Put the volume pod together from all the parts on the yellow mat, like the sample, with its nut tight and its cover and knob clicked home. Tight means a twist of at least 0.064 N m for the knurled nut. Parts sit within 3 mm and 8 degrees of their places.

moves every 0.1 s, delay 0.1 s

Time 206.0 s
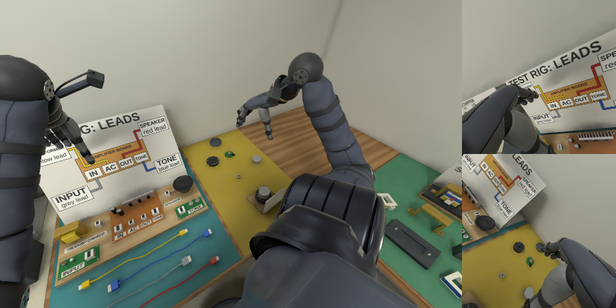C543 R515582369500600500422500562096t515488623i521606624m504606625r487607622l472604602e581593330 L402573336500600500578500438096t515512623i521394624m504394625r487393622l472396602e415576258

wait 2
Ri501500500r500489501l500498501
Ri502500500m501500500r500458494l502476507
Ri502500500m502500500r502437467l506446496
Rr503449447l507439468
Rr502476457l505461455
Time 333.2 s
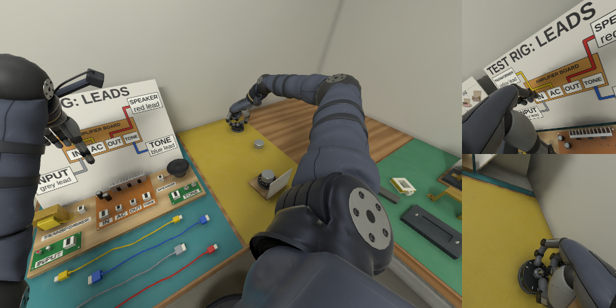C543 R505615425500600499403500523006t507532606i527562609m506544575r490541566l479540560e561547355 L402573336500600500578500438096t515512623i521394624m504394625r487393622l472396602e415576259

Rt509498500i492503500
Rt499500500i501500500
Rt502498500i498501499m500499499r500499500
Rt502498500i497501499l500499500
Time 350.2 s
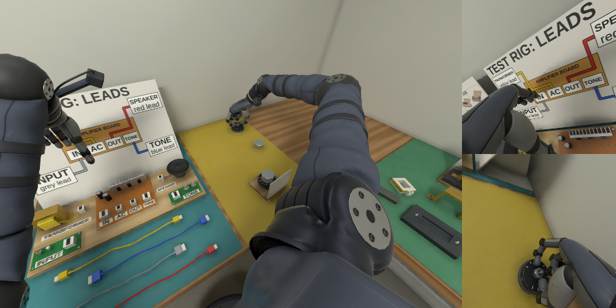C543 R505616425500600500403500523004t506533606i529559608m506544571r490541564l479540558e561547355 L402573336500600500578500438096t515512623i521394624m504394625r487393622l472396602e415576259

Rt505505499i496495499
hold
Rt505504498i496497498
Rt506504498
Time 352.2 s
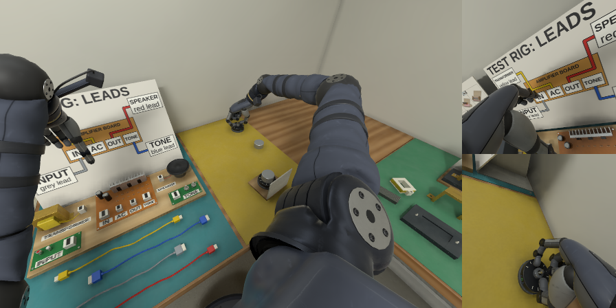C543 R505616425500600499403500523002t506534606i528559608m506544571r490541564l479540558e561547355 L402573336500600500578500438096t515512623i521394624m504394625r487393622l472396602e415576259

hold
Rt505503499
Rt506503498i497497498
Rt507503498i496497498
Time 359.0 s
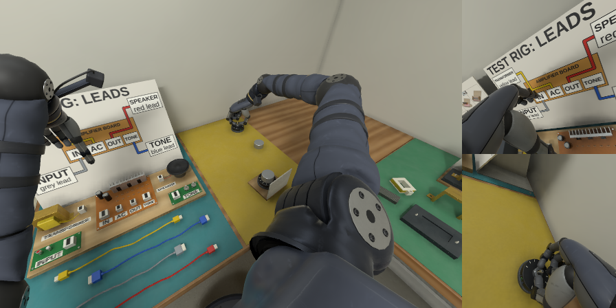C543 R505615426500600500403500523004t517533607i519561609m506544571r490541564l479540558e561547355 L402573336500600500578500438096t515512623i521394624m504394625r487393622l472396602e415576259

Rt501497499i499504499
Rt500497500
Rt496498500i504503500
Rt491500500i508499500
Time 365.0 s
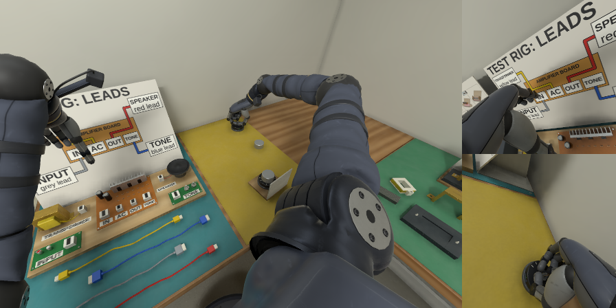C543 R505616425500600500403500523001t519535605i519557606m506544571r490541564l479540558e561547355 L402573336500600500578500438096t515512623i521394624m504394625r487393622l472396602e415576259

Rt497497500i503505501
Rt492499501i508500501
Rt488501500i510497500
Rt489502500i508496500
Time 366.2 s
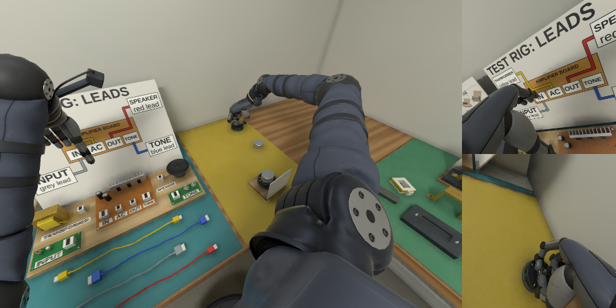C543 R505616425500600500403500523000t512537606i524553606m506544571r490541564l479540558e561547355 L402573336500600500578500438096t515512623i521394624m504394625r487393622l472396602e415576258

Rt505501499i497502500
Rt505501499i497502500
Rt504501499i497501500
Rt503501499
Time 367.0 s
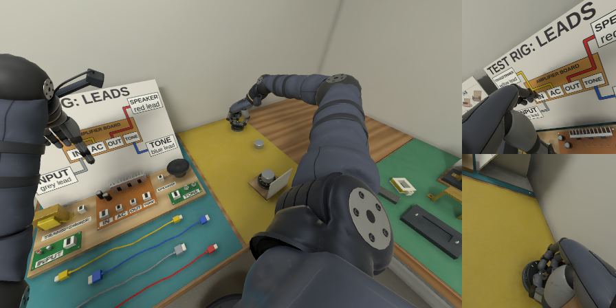C543 R505615425500600500403500523004t519533606i518559607m506544571r490541564l479540558e561547355 L402573336500600500578500438096t515512623i521394624m504394625r487393622l472396602e415576259

Rt494498501i506503501
Rt490501500i510498500
Rt489502500i510496500
Rt493503500i505495500
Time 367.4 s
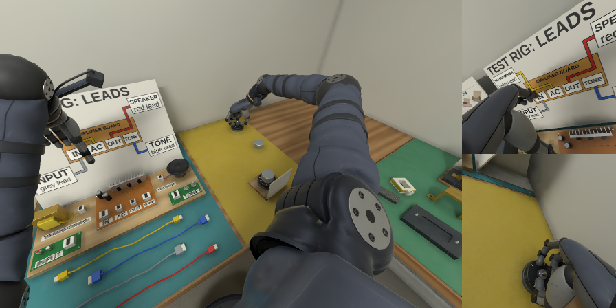C543 R505616425500600500403500523008t511531606i526563608m506544571r490541564l479540558e561547355 L402573336500600500578500438096t515512623i521394624m504394625r487393622l472396602e415576259

Rt499505499i500494499
Rt503507499i496493498
Rt505507499i496493498
Rt504504500i497496499
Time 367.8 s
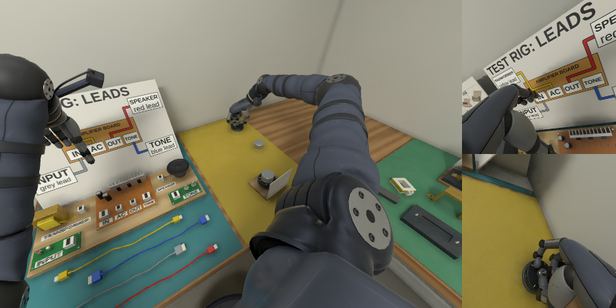C543 R505616425500600500403500523000t508536606i527555607m506544571r490541564l479540558e561547355 L402573336500600500578500438096t515512623i521394624m504394625r487393622l472396602e415576258

Rt504503499
Rt504502499i498501500
Rt504501499i497501500
Rt505501499i497502500
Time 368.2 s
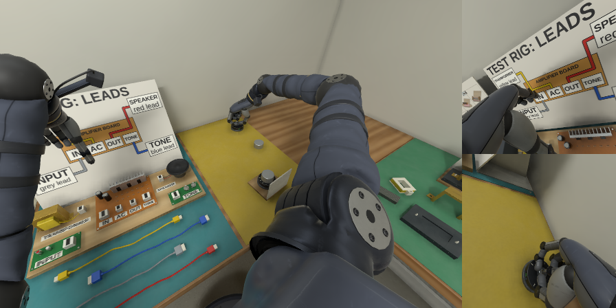C543 R505616425500600500403500523000t513537606i523554606m506544571r490541564l479540558e561547355 L402573336500600500578500438096t515512623i521394624m504394625r487393622l472396602e415576258

Rt505501499i497501500
Rt504501498i497501500
Rt504501498
Rt503500499
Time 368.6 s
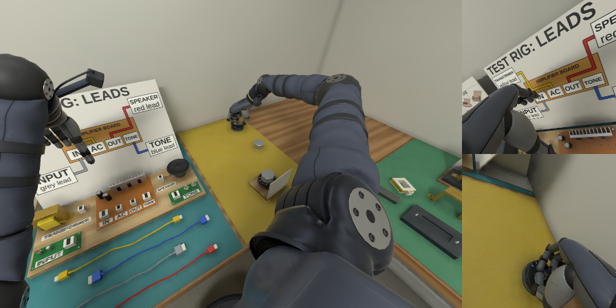C543 R505616425500600499403500523000t518538604i520554606m506544571r490541564l479540558e561547355 L402573336500600500578500438096t515512623i521394624m504394625r487393622l472396602e415576259

Rt501494502i499507502
Rt500492502i498510502
Rt499493501i499510502
Rt495497500i503505501
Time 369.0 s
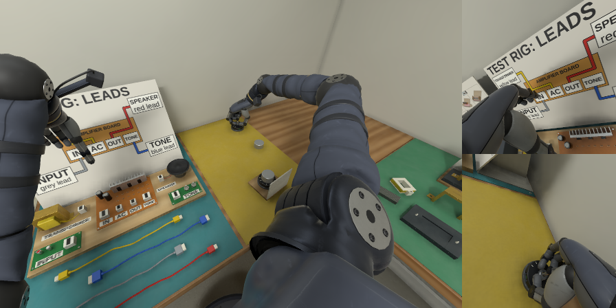C543 R505616425500600500403500523005t520532606i518561607m506544571r490541564l479540558e561547355 L402573336500600500578500438096t515512623i521394624m504394625r487393622l472396602e415576259

Rt490500500i508500500
Rt488502501i511496500
Rt491503501i508495500
Rt497504500i503495500
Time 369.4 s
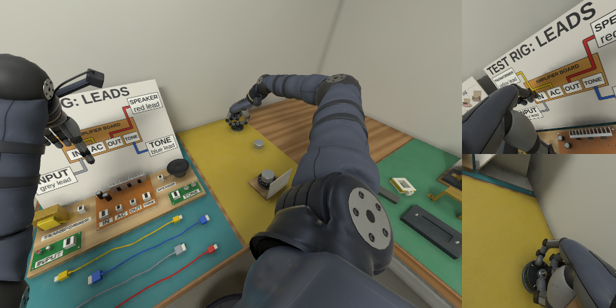C543 R505616425500600500403500523005t507532607i529561608m506544571r490541564l479540558e561547355 L402573336500600500578500438096t515512623i521394624m504394625r487393622l472396602e415576259

Rt502506499i497494499
Rt505507498i496493498
Rt505505499i496495498
Rt504503499
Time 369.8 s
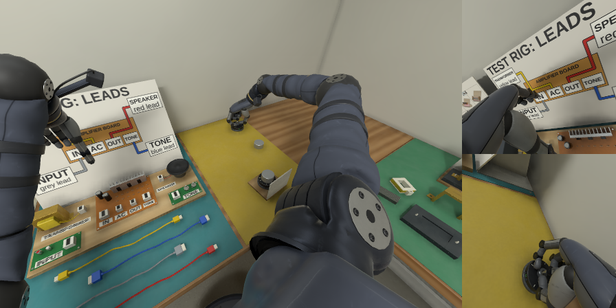C543 R505616425500600500403500523000t509537606i526554607m506544571r490541564l479540558e561547355 L402573336500600500578500438096t515512623i521394624m504394625r487393622l472396602e415576259

Rt503502499i498500500
Rt503501499
Rt503501499i498501500
Rt504501499i498501500
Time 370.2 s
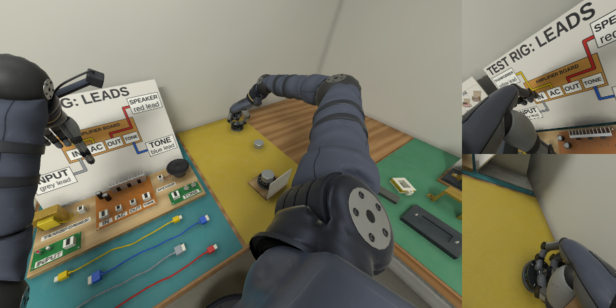C543 R505616425500600500403500523000t512537606i524553606m506544571r490541564l479540558e561547355 L402573336500600500578500438096t515512623i521394624m504394625r487393622l472396602e415576258

Rt504501499i498501500
Ri498501500
Rt502501499
Rt500496501i499506502
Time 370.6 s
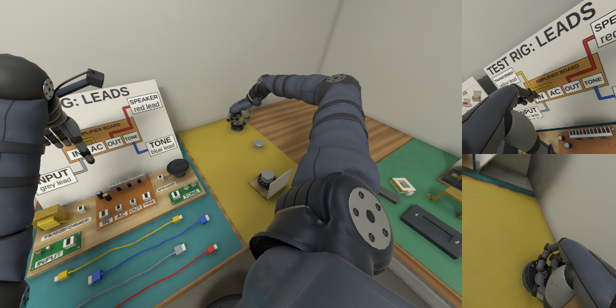C543 R505616425500600499403500523000t516537605i521554606m506544571r490541564l479540558e561547355 L402573336500600500578500438096t515512623i521394624m504394625r487393622l472396602e415576259

Rt499494501i500509502
Rt499494501i501509502
Rt497496500i503505500
Rt494499500i506500500
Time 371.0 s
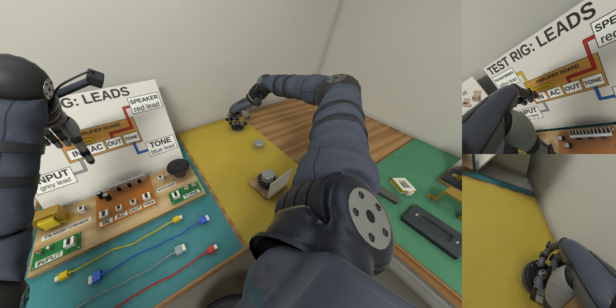C543 R505616425500600500403500523007t516532606i521563608m506544571r490541564l479540558e561547355 L402573336500600500578500438096t515512623i521394624m504394625r487393622l472396602e415576258

Rt491501500i507497500
Rt492502500i506496500
Rt496503500i502496500
Rt501505499i498494499
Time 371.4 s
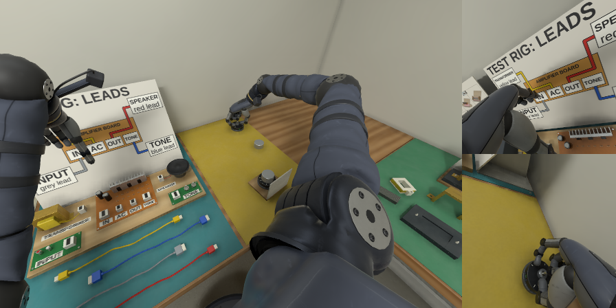C543 R505616425500600500403500523004t506533606i529560608m506544571r490541564l479540558e561547355 L402573336500600500578500438096t515512623i521394624m504394625r487393622l472396602e415576258

Rt505507499i496493498
Rt506506499i496494498
hold
Ri499499500
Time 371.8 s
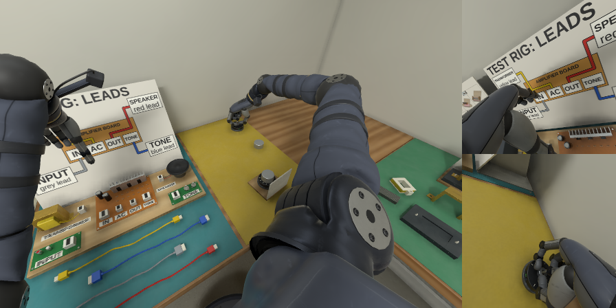C543 R505616425500600500403500523000t510537606i525553606m506544571r490541564l479540558e561547355 L402573336500600500578500438096t515512623i521394624m504394625r487393622l472396602e415576259

Rt502502499
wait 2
Rt502502499i499500500
hold
Ri499501500
Rt499498501i502504502
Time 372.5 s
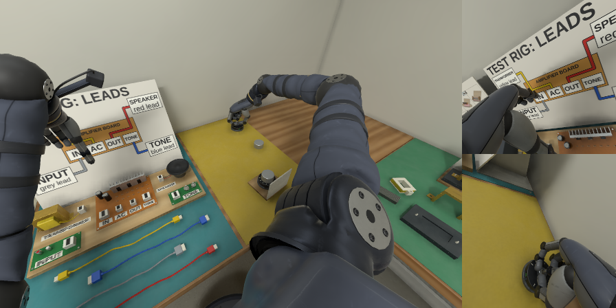C543 R505616425500600500403500523000t512537606i524553606m506544571r490541564l479540558e561547355 L402573336500600500578500438096t515512623i521394624m504394625r487393622l472396602e415576258

Rt497496501i503506502
Rt496495500i504507501
Ri503505500
Rt498498500i503502500
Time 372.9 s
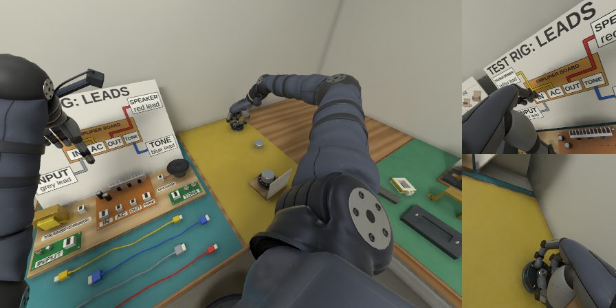C543 R505616425500600500403500523004t509533606i527560608m506544571r490541564l479540558e561547355 L402573336500600500578500438096t515512623i521394624m504394625r487393622l472396602e415576259

Rt497500500
hold
Rt499502500i500498500
Rt502503500i499496500
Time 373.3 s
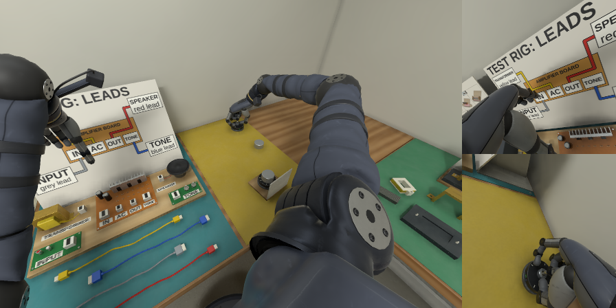C543 R505616425500600500403500523005t506533606i529561608m506544571r490541564l479540558e561547355 L402573336500600500578500438096t515512623i521394624m504394625r487393622l472396602e415576259

Rt504506499i496494498
Rt505507499i495493498
Rt505505499
hold
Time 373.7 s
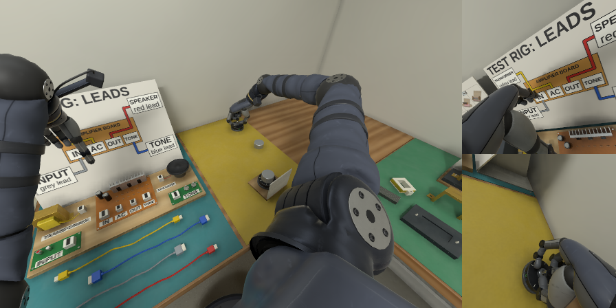C543 R505616425500600500403500523000t509537606i526555607m506544571r490541564l479540558e561547355 L402573336500600500578500438096t515512623i521394624m504394625r487393622l472396602e415576259

Rt503502499i500500501
Ri500501500
hold
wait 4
Rt500502499
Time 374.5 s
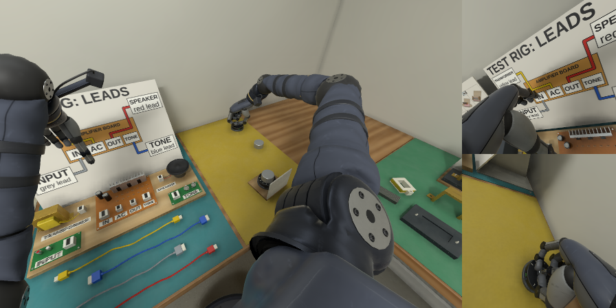C543 R505616425500600500403500523000t511537606i524553606m506544571r490541564l479540558e561547355 L402573336500600500578500438096t515512623i521394624m504394625r487393622l472396602e415576258

Rt498498500i503504501
Rt496496500i505507502
Rt497495500i504507501
Rt500496500i499506501
Rt506497500i494505500
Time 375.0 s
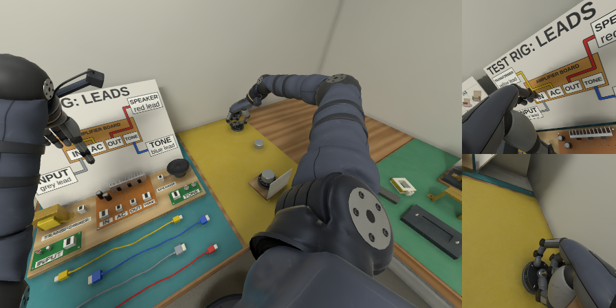C543 R505616425500600500403500523004t508533606i529560608m506544571r490541564l479540558e561547355 L402573336500600500578500438096t515512623i521394624m504394625r487393622l472396602e415576258

Rt509497500i492504500
Rt499500500i501500500
Rt499499500i499500500m500500501
Rt503498501i495501500m500499503r500500502l500499501
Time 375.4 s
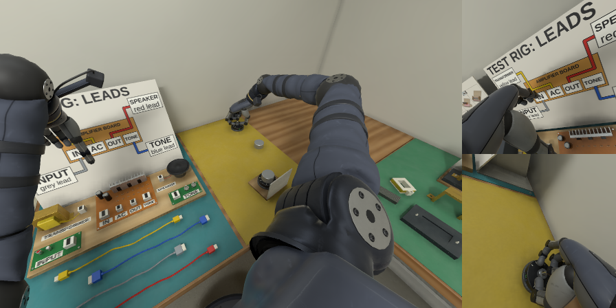C543 R505616425500600500403500523008t512531606i524564608m506544572r490541564l479540558e561547355 L402573336500600500578500438096t515512623i521394624m504394625r487393622l472396602e415576258

hold
R500500500t504497500i496502500
R500500502l500500501
R500500503
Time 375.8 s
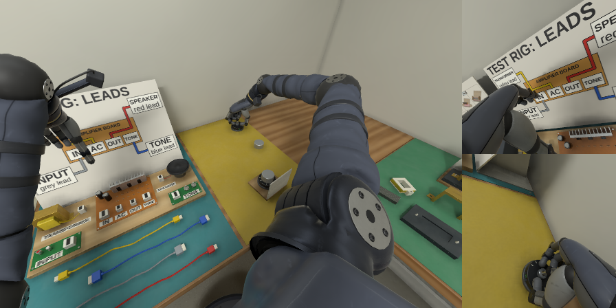C543 R505616426500600500403500523011t517528606i518566608m506543574r490541566l479539559e561547355 L402573336500600500578500438096t515512623i521394624m504394625r487393622l472396602e415576259

R500500503
R500500503
R500500503
R500501502
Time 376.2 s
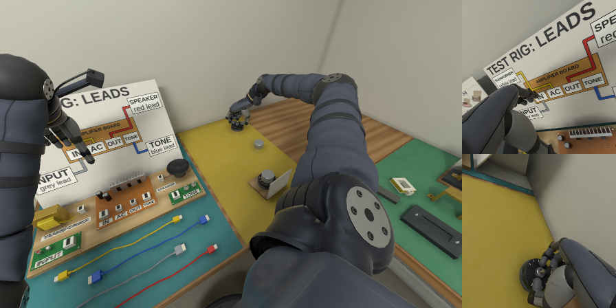C543 R505616427500600500403500523012t517528606i518566608m506543574r490541566l479539560e560547355 L402573336500600500578500438096t515512623i521394624m504394625r487393622l472396602e415576258

hold
hold
R499499501
hold
R499498500
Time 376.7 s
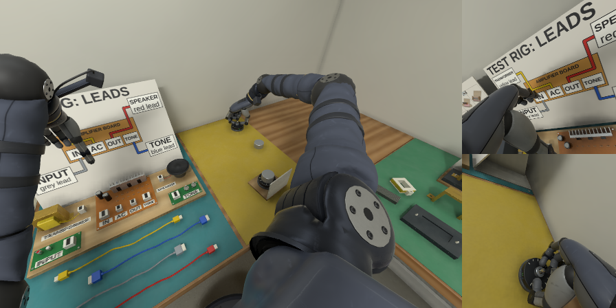C543 R505616428500600499403500523012t517528606i518566608m506543574r490541566l479539560e559547356 L402573336500600500578500438096t515512623i521394624m504394625r487393622l472396602e415576259

R499498500
hold
hold
hold
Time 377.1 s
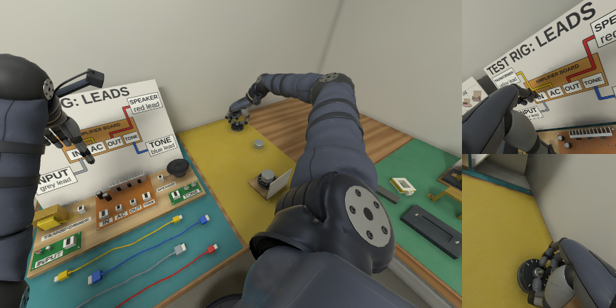C543 R505616428500600500403500523012t517528606i518566608m506543574r490541566l479539560e558546356 L402573336500600500578500438096t515512623i521394624m504394625r487393622l472396602e415576258

Rt500505500i500495500
hold
Ri500495500
Ri501495500
Rt500498500i501495500
Rt500499499i500498498
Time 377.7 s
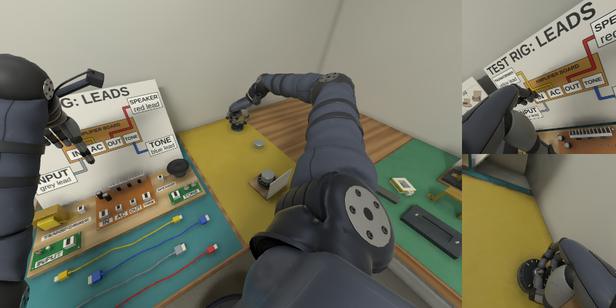C543 R504616428500600500403500523005t517532606i518561608m506543574r490541566l479539560e558547356 L402573336500600500578500438096t515512623i521394624m504394625r487393622l472396602e415576259

Rt501504497i501495496m500500498r500500498l500500498
Rt501510496i501493495m500500497r500500497
Rt501508497i501494497m500500497l501500497
Rt501509496i502491496m500500497r500500497
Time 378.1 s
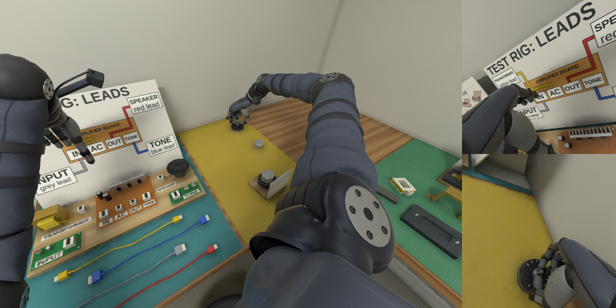C543 R504616428500600500403500523004t518532606i518559607m506543573r490541565l479539558e558546356 L402573336500600500578500438096t515512623i521394624m504394625r487393622l472396602e415576259

Ri502490496m500500497r500500497l501501498
Rt501510495i502490495m500500497l500500498
Ri501489495m500500497r499500497l500500498
hold
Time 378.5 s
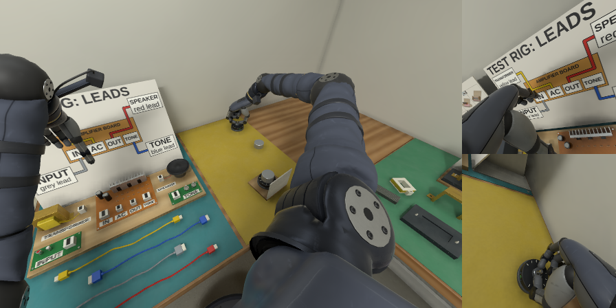C543 R504615428500600500403500523004t518532606i519559608m507544569r491541561l479540556e558546356 L402573336500600500578500438096t515512623i521394624m504394625r487393622l472396602e415576259

Rm500500497r500500497l500501498
hold
Rm500500497r500501498l500501498
R500502500
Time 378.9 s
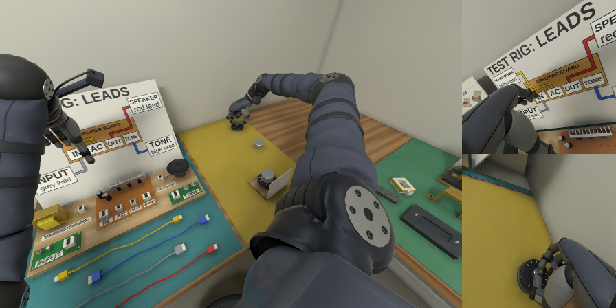C543 R504615428500600500403500523004t517532607i518559608m507544565r490541558l479540553e558546356 L402573336500600500578500438096t515512623i521394624m504394625r487393622l472396602e415576259

hold
R500503500m500501499r500501499l500501499
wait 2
R500503500500501500500r499501499
R500503500500503500500
R500503500500505500500
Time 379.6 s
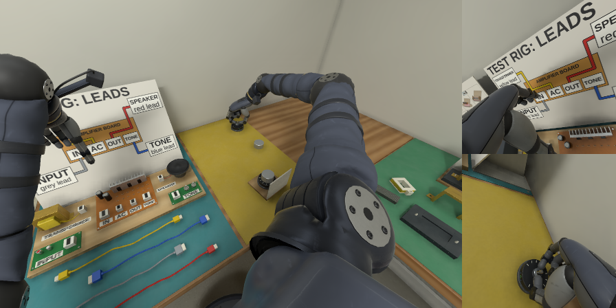C543 R504615428500600500403500524004t517532607i518559608m507545563r490542556l478542551e559547356 L402573336500600500578500438096t515512623i521394624m504394625r487393622l472396602e415576259

R500503500500505499500
R501503500500505499500
R501503500499505500500
R501503500499505500500
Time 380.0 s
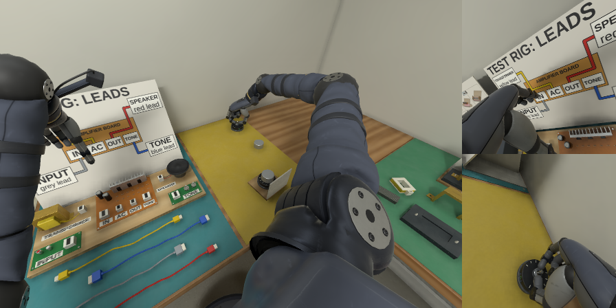C543 R504615428500600500405500531004t517532607i518559608m507545563r489543556l478542551e561546355 L402573336500600500578500438096t515512623i521394624m504394625r487393622l472396602e415576259

R501504500500505500500
R501504500500505500500
R501503500500505500500
R501503500500505500500
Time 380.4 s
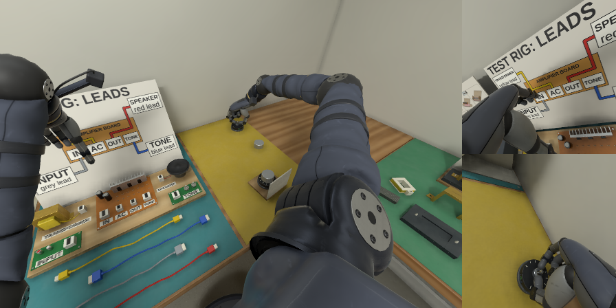C543 R504615428500600500407500536004t516532607i518559608m507545563r489543556l478542551e562546355 L402573336500600500578500438096t515512623i521394624m504394625r487393622l472396602e415576259

R500504500500505500500
R501504500500505499500
R501504500499505499500
R500503500499504500500
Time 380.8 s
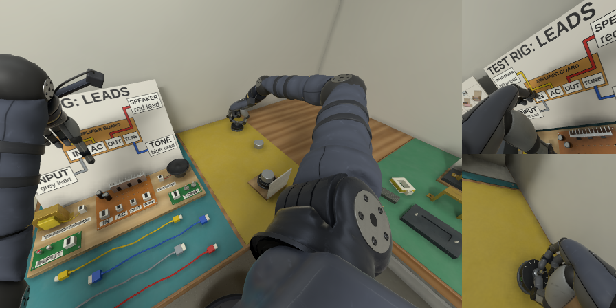C543 R505615428500600500410500543004t516532607i518560608m507545563r489543556l478542551e564546354 L402573336500600500578500438096t515512623i521394624m504394625r487393622l472396602e415576259

R500503500500503500500
R500504500500502500500
R500504500500502500500
R501504500499502499500
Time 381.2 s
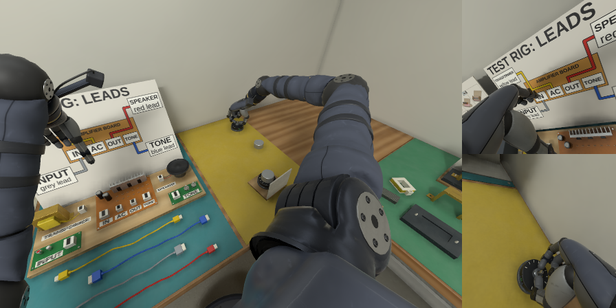C543 R504615428500600500411500546004t516532607i518559608m507545563r489543556l478542551e565546353 L402573336500600500578500438096t515512623i521394624m504394625r487393622l472396602e415576259

R501503500499502499500t504510494i502490495
R500503500500502500500
R500504500500502500500
R500504500500502500500
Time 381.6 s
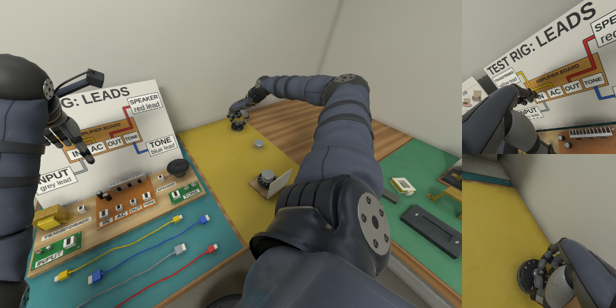C543 R505615428500600500412500548004t516532607i518559608m507545563r489543556l478542551e565546353 L402573336500600500578500438096t515512623i521394624m504394625r487393622l472396602e415576259

R500503500500502499500
R500503500499502499500
R500504500499502500500
R500504500500502500500
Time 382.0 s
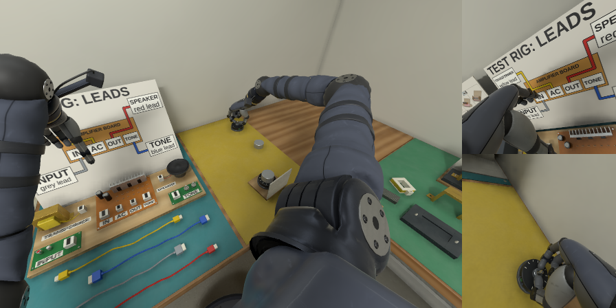C543 R505615428500600500414500550004t516532607i518559608m507545563r489543556l478542551e565546353 L402573336500600500578500438096t515512623i521394624m504394625r487393622l472396602e415576259

R500504500500502500500
R500503500
R500503500499502500500
R500504500499503500500
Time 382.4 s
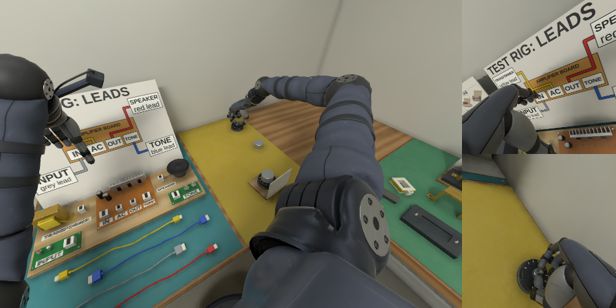C543 R505615428500600500415500552004t516532606i518559608m507545563r489543556l478542551e566546353 L402573336500600500578500438096t515512623i521394624m504394625r487393622l472396602e415576259

hold
R500503500500502499500
R500503500500502499500
R500504500500502500500
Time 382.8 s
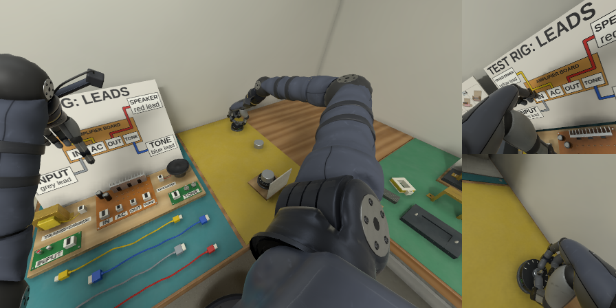C543 R505615428500600500416500554004t516532606i518559608m507545563r489543556l478542551e566546353 L402573336500600500578500438096t515512623i521394624m504394625r487393622l472396602e415576259

R500504500500502500500
hold
R500503500499502500500
R500503500499502500500t505511494
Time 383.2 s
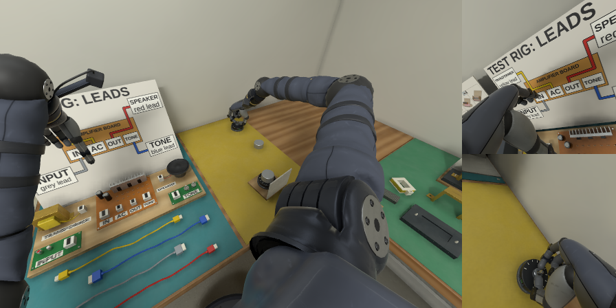C543 R505615428500600500417500556004t516532606i518560608m507545563r489543556l478542551e567546352 L402573336500600500578500438096t515512623i521394624m504394625r487393622l472396602e415576259

R500504500500502499500
R500504500500502499500
R500503499500502500500
R500503500499502500500
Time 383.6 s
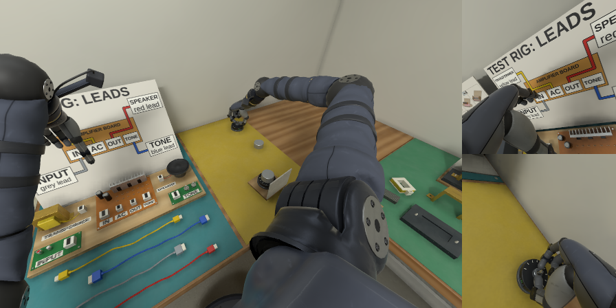C543 R505615428500600500419500558004t516532606i518559608m507545563r489543556l478542551e567546352 L402573336500600500578500438096t515512623i521394624m504394625r487393622l472396602e415576259

R500504500499502500500
R500504499500502499500
R500500500500500500500
hold
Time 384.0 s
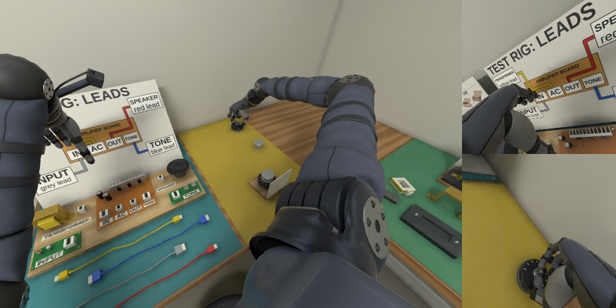C543 R505615428500600500420500560004t516532606i518560608m507545563r489543556l478542551e567546352 L402573336500600500578500438096t515512623i521394624m504394625r487393622l472396602e415576259

hold
hold
hold
hold
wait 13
